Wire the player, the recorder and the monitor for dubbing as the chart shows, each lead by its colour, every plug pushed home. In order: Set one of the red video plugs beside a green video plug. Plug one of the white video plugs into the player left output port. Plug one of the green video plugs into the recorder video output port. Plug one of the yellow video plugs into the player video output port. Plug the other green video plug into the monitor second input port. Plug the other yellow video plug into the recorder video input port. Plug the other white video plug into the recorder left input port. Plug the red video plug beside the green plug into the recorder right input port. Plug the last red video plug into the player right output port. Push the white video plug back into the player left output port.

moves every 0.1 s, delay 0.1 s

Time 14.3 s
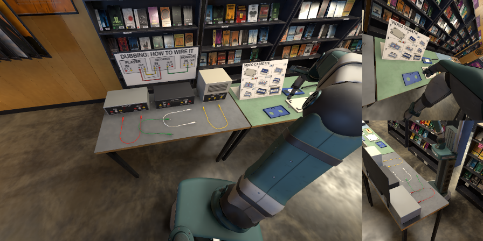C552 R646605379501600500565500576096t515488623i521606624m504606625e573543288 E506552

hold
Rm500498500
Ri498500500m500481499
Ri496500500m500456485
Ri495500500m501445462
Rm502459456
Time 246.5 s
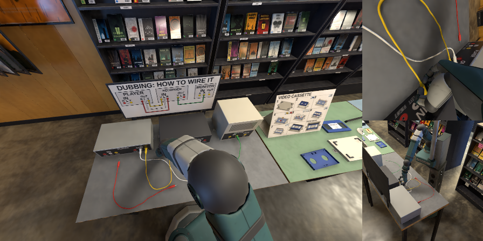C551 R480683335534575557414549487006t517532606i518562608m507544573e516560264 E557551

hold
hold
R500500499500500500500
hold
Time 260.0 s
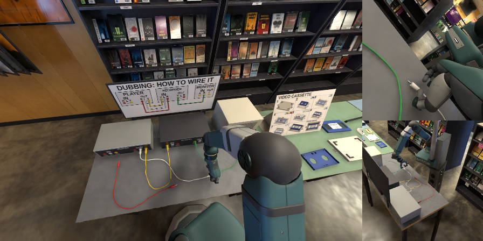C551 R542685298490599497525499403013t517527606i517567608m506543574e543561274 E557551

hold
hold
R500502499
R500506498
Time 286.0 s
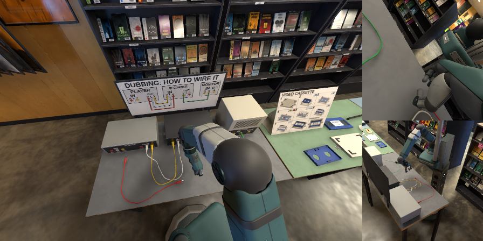C551 R519676304491599495547500412011t517528607i517566608m507544574e531561272 E557551

B445500501
B452500500
B466500500
B482500500
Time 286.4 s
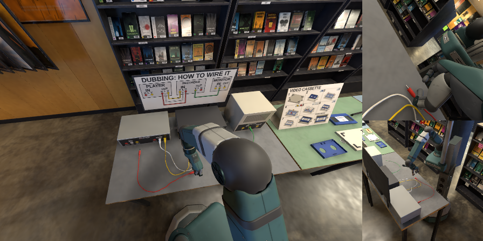C551 R519676304491599495547500412011t517528607i517566608m507544574e529561271 E557551

hold
hold
hold
hold
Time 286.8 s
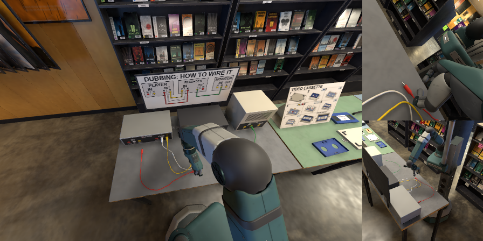C551 R519676303491599495547500412011t517528607i517566608m507544574e528561271 E557551

R500504499
R501508499
R501513498
R501516498500501499500
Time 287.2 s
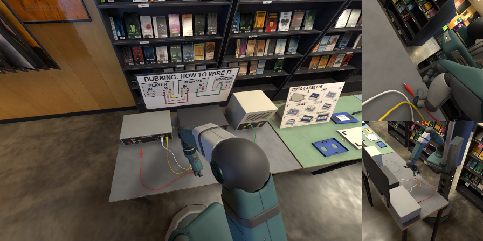C551 R519679303491599495547500412011t517528607i517566608m507544574e528562272 E557551

R502518498
R502518498
R501515498
R501511498
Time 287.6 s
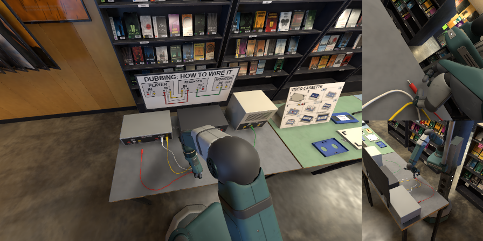C551 R520686302492600495546499411011t517528607i517566608m507544574e527565275 E557551

R501506499
hold
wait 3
R500501500
R500504499
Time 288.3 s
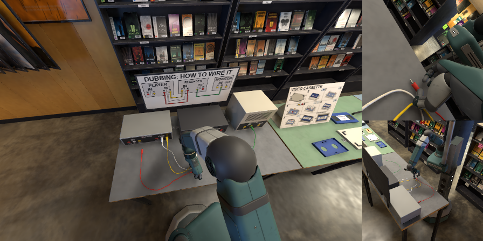C551 R520688302492600495546499411011t517528607i517566608m507544574e527567276 E557551

R500506499
R500507499
R500506500
R500505500
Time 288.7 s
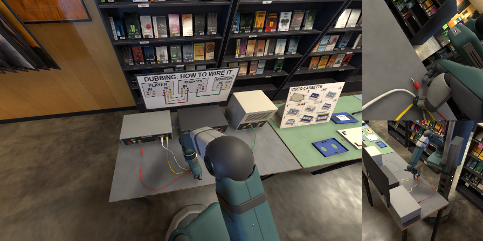C551 R520690302492600495546499411011t517528607i517566608m507544574e527568277 E557551

hold
hold
R500500500500501500500
hold
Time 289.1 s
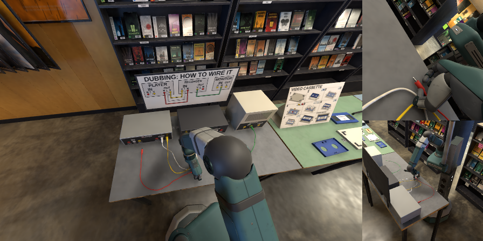C551 R520692302492600495546499411011t517528607i517566608m507544574e526569277 E557551

hold
R500500499500500500500
hold
hold
